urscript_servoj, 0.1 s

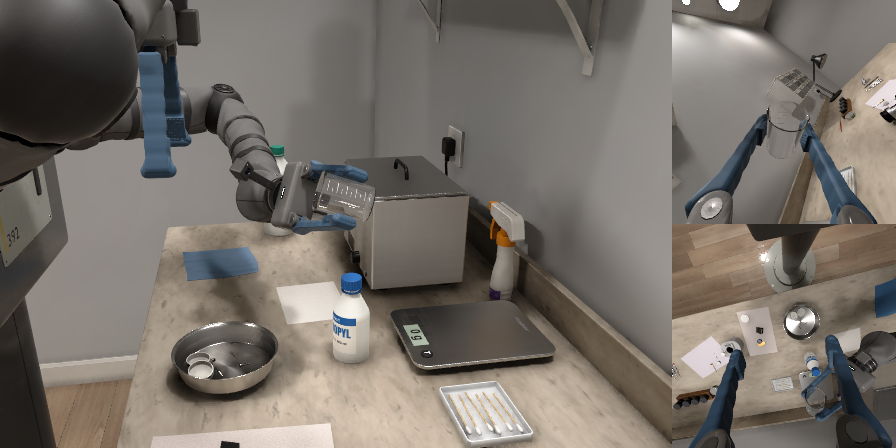R joints 119 36 -72 118 -102 136 -139, 319 -118 346, 0 0 -100, 0 100 0, 124. L joints 87 40 -106 118 -63 -39 -81, 530 -70 266, 42 -87 26, -30 -41 -86, 46. Camera 433 -803 511, 10 93 -36, 99 -11 0
servoj([2.0837, 0.6229, -1.2510, 2.0611, -1.7763, 2.3807, -2.4199]) # right
rq_move(0) # right
servoj([1.5205, 0.7045, -1.8582, 2.0645, -1.1049, -0.6868, -1.4085]) # left
rq_move(161) # left

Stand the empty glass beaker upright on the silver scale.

servoj([2.0831, 0.6235, -1.2501, 2.0615, -1.7759, 2.3802, -2.4193]) # right
servoj([1.5841, 0.6808, -1.9283, 2.0280, -0.9009, -0.8544, -1.3230]) # left
rq_move(180) # left
